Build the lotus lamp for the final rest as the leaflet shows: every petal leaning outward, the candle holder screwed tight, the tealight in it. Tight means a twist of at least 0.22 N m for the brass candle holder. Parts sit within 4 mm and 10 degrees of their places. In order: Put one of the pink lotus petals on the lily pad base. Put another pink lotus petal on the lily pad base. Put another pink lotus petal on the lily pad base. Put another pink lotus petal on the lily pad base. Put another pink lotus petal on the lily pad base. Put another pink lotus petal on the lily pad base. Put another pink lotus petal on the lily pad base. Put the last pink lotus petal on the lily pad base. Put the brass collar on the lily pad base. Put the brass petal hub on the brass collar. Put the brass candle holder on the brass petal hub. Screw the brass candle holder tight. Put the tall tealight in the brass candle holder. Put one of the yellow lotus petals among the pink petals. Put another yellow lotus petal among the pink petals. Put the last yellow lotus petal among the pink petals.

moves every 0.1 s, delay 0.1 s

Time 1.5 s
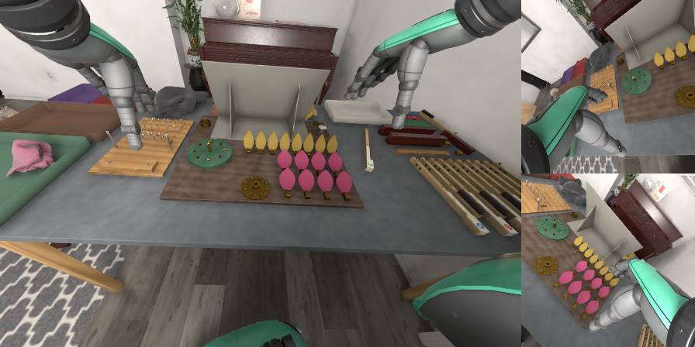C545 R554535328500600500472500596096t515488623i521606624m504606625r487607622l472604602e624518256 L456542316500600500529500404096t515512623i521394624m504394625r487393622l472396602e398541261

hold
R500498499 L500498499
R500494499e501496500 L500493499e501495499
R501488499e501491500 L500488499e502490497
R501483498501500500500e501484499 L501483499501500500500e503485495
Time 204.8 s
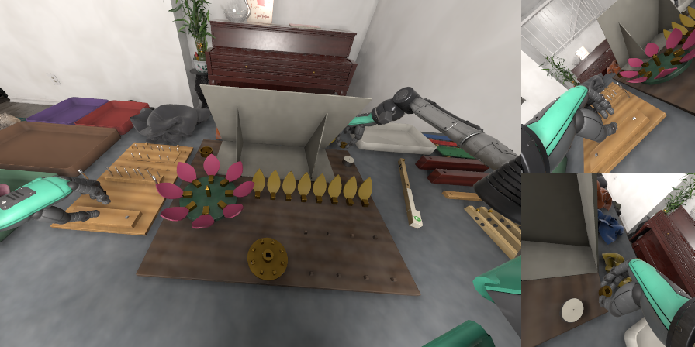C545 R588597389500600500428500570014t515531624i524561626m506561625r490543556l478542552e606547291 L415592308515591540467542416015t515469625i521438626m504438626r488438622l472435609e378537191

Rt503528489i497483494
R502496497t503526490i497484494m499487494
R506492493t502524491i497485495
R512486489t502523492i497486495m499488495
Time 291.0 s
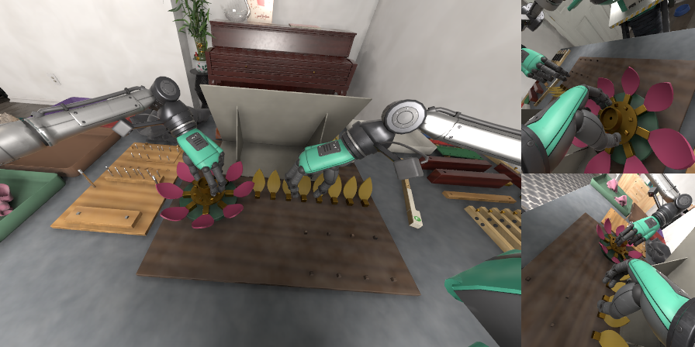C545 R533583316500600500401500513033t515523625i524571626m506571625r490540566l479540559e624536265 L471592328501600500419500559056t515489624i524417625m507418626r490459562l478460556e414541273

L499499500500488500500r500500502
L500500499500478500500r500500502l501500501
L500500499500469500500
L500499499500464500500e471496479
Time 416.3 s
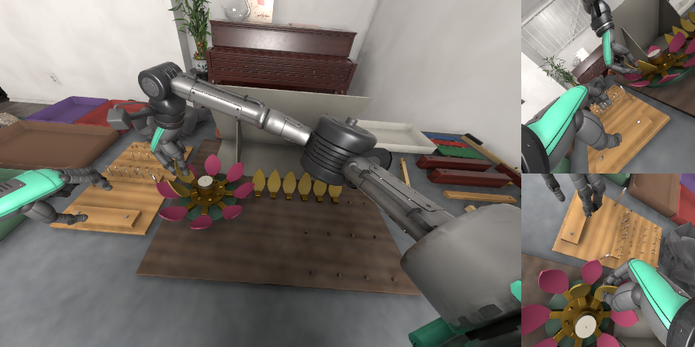C545 R455588334540590482416544533000t513540623i522553625m506553625r490543556l478542551e535548310 L415588308516591539466542416058t515490624i524416625m506417626r490459566l479461560e378540189

R502500501
R501498500
R501497500
hold
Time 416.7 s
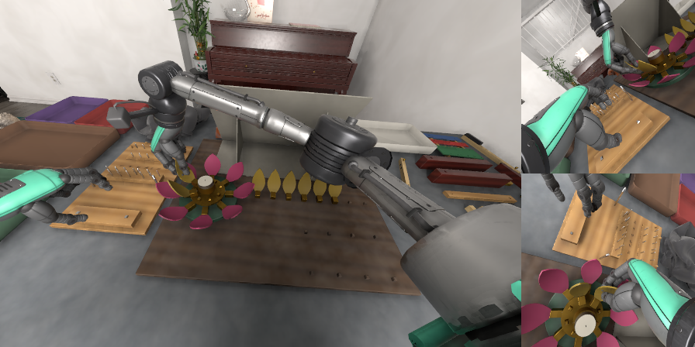C545 R455588334540590482416544533000t513540623i522553625m506552625r490543556l478542551e535547310 L415588308516591539466542416058t515490624i524416625m506417626r490459566l479461560e378540189

hold
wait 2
R500499499500501501500
R500498499501502502500
R500498500501502502500
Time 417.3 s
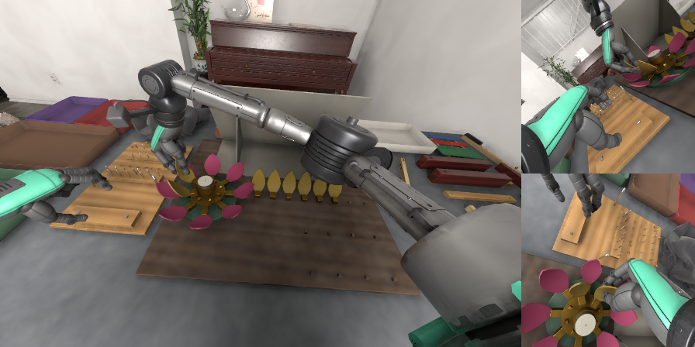C545 R455587334539590482416543534000t513540623i522553625m506552625r490543556l478542551e536547310 L415588308516591539466542416058t515490624i524416625m506417626r490459566l479461560e378540189

R500498500501502502500
hold
hold
hold
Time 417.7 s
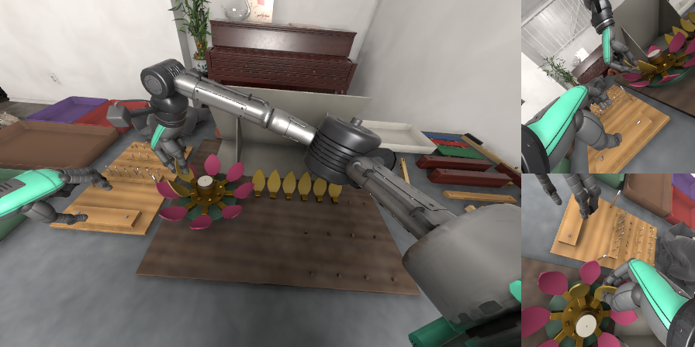C545 R455587334536591482416540536000t513540623i522553625m506552625r490543556l478542551e537548310 L415588308516591539466542416058t515490624i524416625m506417626r490459566l479461560e378540189

R500500500
hold
R500501500t502531485
R500502500
R500503500
R501502500
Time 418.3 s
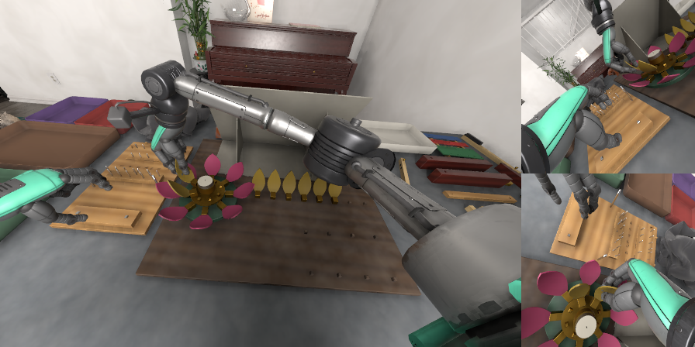C545 R455588334536591482416541536000t514540624i522553625m506552625r490543556l478542551e537548310 L415588308516591539466542416058t515490624i524416625m506417626r490459566l479461560e378540189

R501502500
hold
hold
hold
R500501500
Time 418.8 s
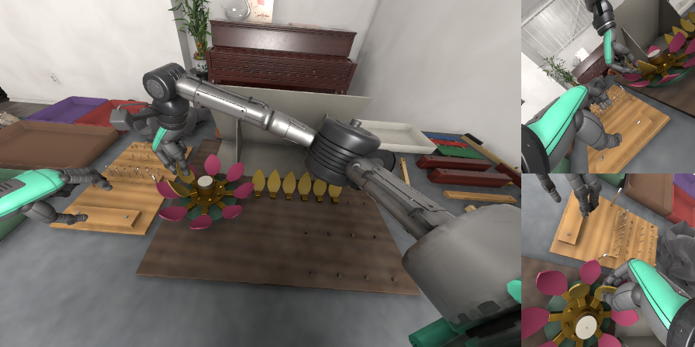C545 R455589334536591482416541536000t514540624i522553625m506552625r490543556l478542551e538548310 L415588308516591539466542416058t515490624i524416625m506417626r490459566l479461560e378540189

R500502500
R500503499
R500502499
R500502500
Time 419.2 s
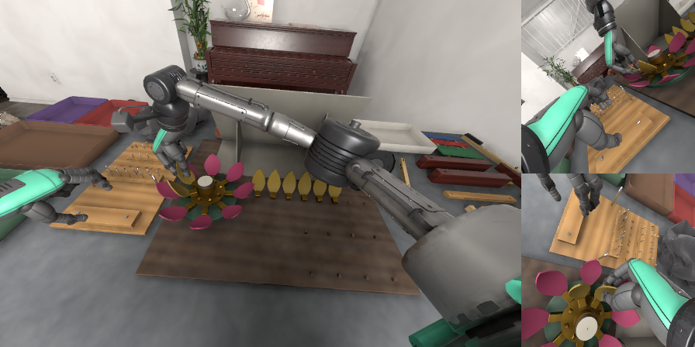C545 R455590334536591482416541536000t514540624i522553625m506552625r490543556l478542551e538549310 L415588308516591539466542416058t515490624i524416625m506417626r490459566l479461560e378540189

R501501500
R501501500
hold
hold
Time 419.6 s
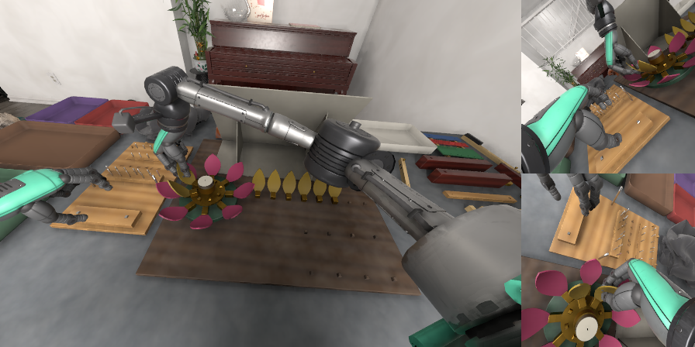C545 R455590334536591482416540536000t514540624i522553625m506552625r490543556l478542551e538549310 L415588308516591539466542416058t515490624i524416625m506417626r490459566l479461560e378540189

Rt501524489i499490495m499485491
Rt500508497i500496498m500495497
Rt500499500i500501500m500501500
Rt500499500i499501500m500501500
Rt500498500i499502500m500501500
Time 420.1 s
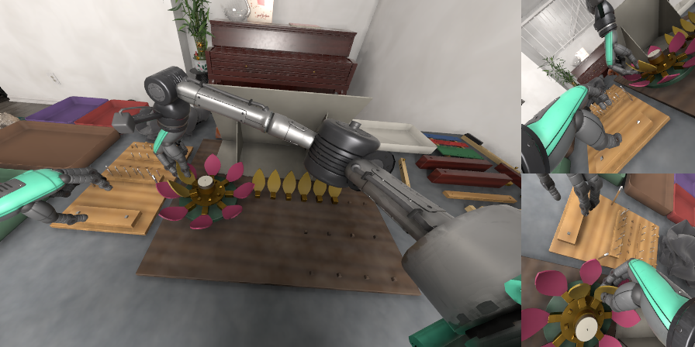C545 R455590334536591482416541536001t514538624i523555625m506554626r490543556l478542551e538549310 L415588308516591539466542416058t515490624i524416625m506417626r490459566l479461560e378540189

Rt500498500i499502500m500502500
Rt500495500i500506500m500507500r500499501l500499501
R500499500t500491500i501509500m500511499r500498504
Rt501493500l500499504
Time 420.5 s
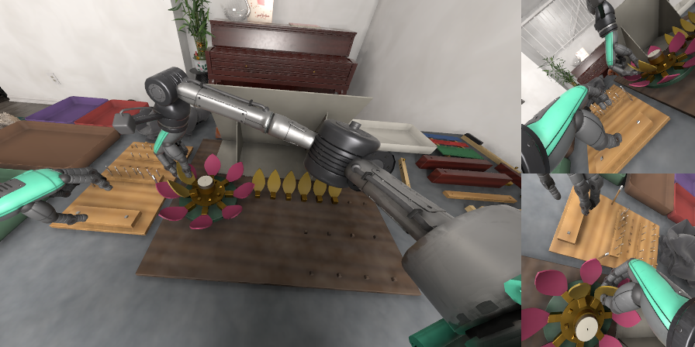C545 R456590334536591482416541536013t514533624i523561625m506561625r490541558l478541552e538549310 L415588308516591539466542416058t515490624i524416625m506417626r490459566l479461560e378540189

Rm500504500r500499507
Rl501499506
Rr500500504
Rr500500502l501499504
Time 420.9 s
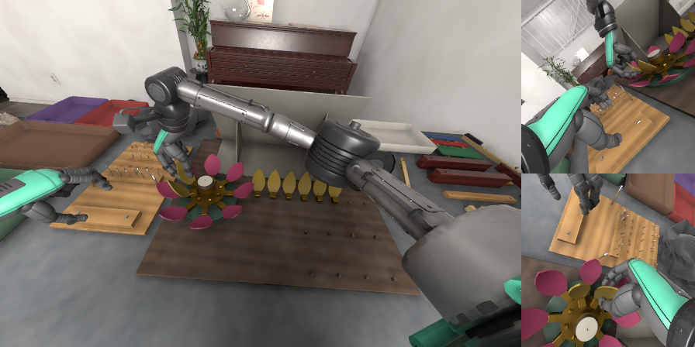C545 R455590334536591482416541536021t515529624i523565625m506565625r490540564l479540557e538549310 L415588308516591539466542416058t515490624i524416625m506417626r490459566l479461560e378540189

hold
Rr500500501l500500501
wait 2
R498494501501501502500
R496489502503501503500
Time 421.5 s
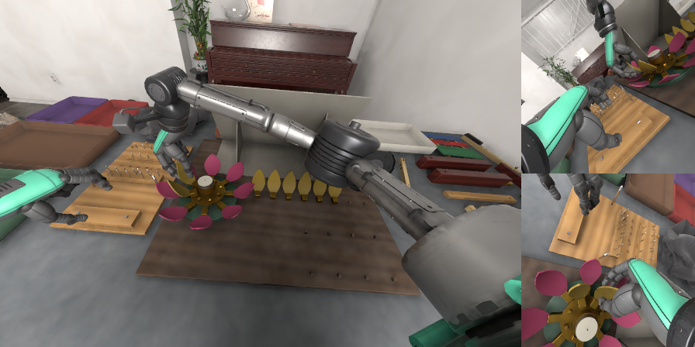C545 R455589334535592482416539537021t515529624i523565625m506565625r490540566l479539560e538549310 L415588308516591539466542416058t515490624i524416625m506417626r490459566l479461560e378540189

R495483502505501506500
R495479502505501509500
R496477502504501509500
R497479501503500507500
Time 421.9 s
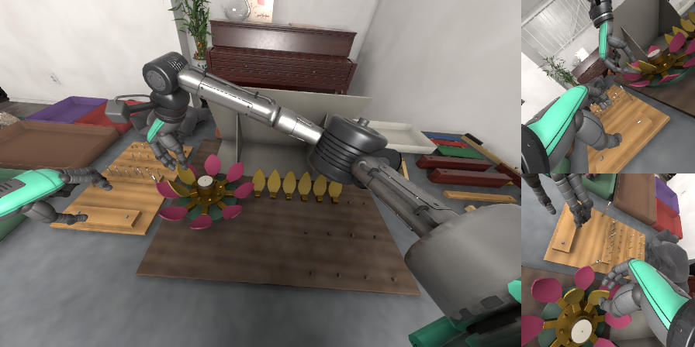C545 R453582336526596488413529540021t515529624i523565625m506565625r490540566l479539560e540548311 L415588308516591539466542416058t515490624i524416625m506417626r490459566l479461560e378540189

R497484500502500504500
R498490501
R499495501
R500498500
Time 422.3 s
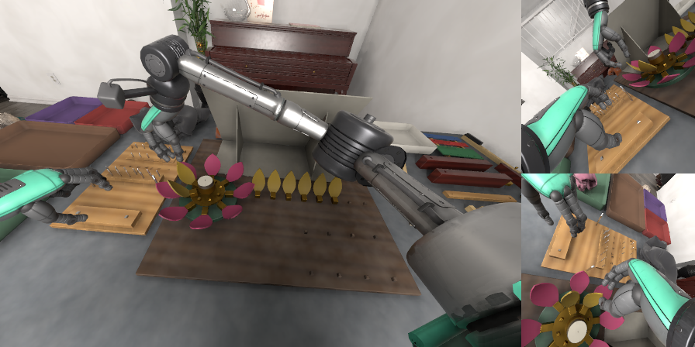C545 R451576336522597490412524541021t515529624i523565625m506565625r490540566l479539560e542546312 L415588308516591539466542416058t515490624i524416625m506417626r490459566l479461560e378540189

hold
hold
R508495493500503500500t500499500i500501500m500501500
R517490487500507500500e520497503
R530490483500511500500e531498503
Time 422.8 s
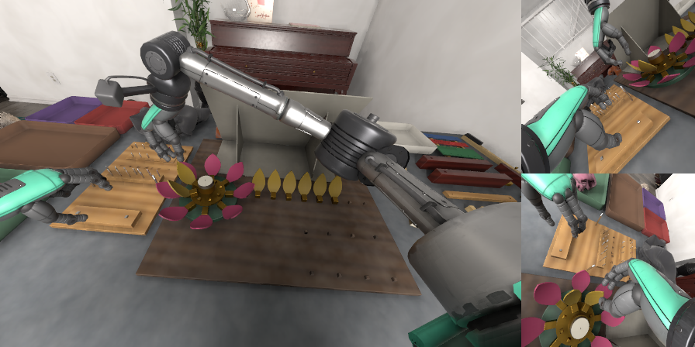C545 R454575334521597490413523544022t515528624i523565625m506566625r490540566l479539560e543546312 L415588308516591539466542416058t515490624i524416625m506417626r490459566l479461560e379540189

R539492482500514500500e538501502
R543496486500516500500
R545499491499518500500
R547500493499518499500
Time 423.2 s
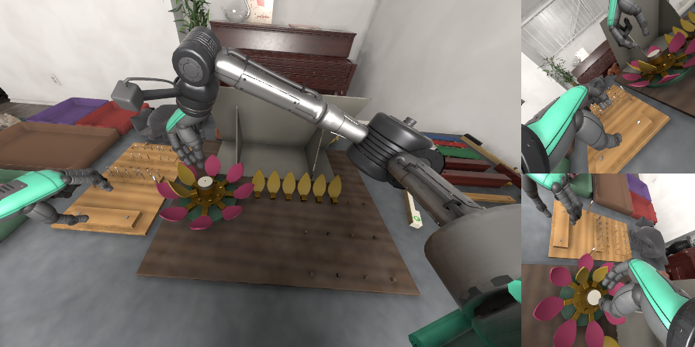C545 R470573328517598486425522562023t515528624i523566625m506566625r490540566l479539560e558547313 L415588308516591539466542416058t515490624i524416625m506417626r490459566l479461560e378540189

R548501493499518499500
R548501492499518499500
R547502493499518499500
R545502496500517499500e539497486
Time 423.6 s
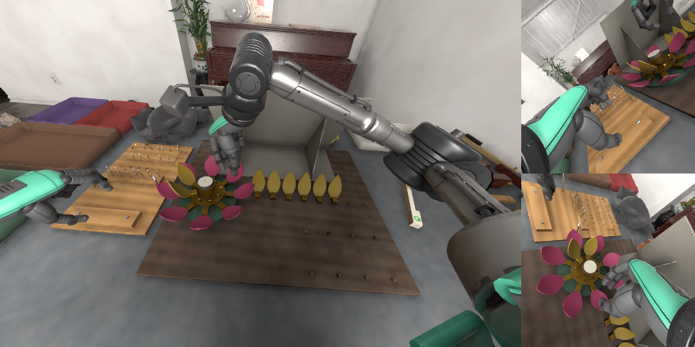C545 R490573324513597482444522580023t515528624i523566625m506566625r490540566l479539560e576549309 L415588308516591539466542416058t515490624i524416625m506417626r490459566l479461560e378540189

R545503500499516499500
R546502503499516499500
R547502505499515500500
R548504507500514500500
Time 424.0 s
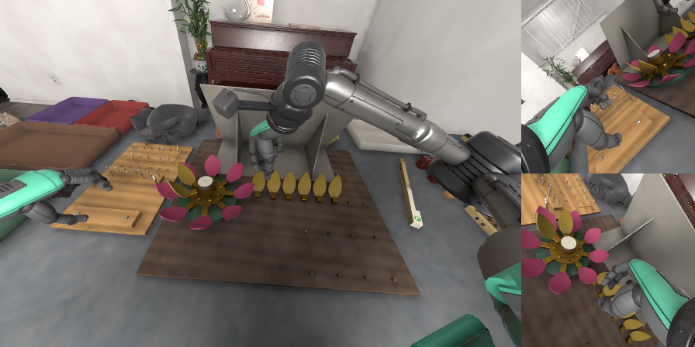C545 R510574324508597479465523591023t515528624i523566625m506566625r490540566l479539560e594548302 L415588308516591539466542416058t515490624i524416625m506417626r490459566l479461560e378540189

R549505508500514499500
R551505508499515499500
R552506508499515499500
R551506510500513499500
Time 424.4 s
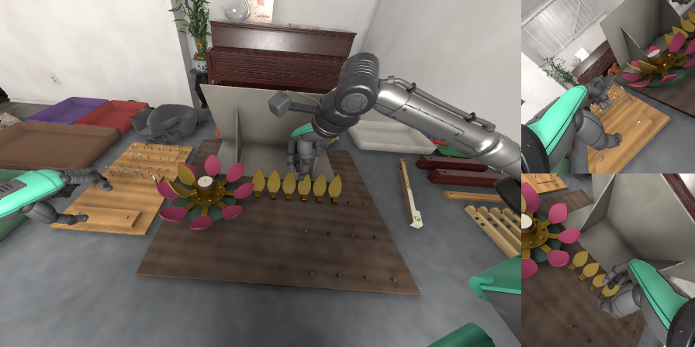C545 R531576327503597477486523596023t515528624i523566625m506566625r490540566l479539560e610545288 L415588308516591539466542416058t515490624i524416625m506417626r490459566l479461560e378540189

R548506512500512500500
R546506515500509500500
R545507517500505500500
R541509519500504499500
